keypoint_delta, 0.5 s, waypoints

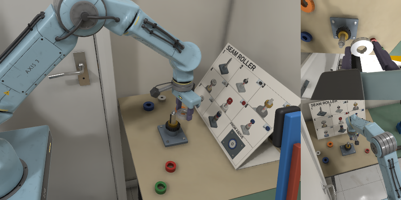R 101 513 645, 0 100 0, 50 0 -86, 48. Base. Camera 668, 0 60 80, 100 0 0

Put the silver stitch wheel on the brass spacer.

R479503547520499498480499503 B500500500
